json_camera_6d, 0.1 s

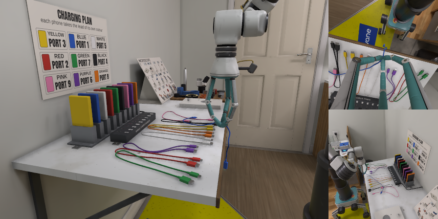R 182 43 676, 1 97 25, -54 22 -81, 0, tips 0 -7 199, 4 2 201, -3 1 201. Base. Camera 286, -2 -97 -25
{"arm": {"position": [0.182, 0.043, 0.676], "rotation": [0.842, 0.124, -0.525, -0.539, 0.219, -0.813], "gripper": 0.000, "thumb": [0.000, -0.007, 0.199], "index": [0.004, 0.002, 0.201], "middle": [-0.003, 0.001, 0.201]}, "base": [0.000, 0.000, 0.000]}

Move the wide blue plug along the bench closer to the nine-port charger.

{"arm": {"position": [0.187, -0.004, 0.667], "rotation": [0.842, 0.121, -0.525, -0.539, 0.223, -0.812], "gripper": 0.027, "thumb": [0.000, 0.010, 0.192], "index": [-0.021, -0.013, 0.188], "middle": [0.021, -0.013, 0.188]}, "base": [0.000, 0.000, 0.000]}
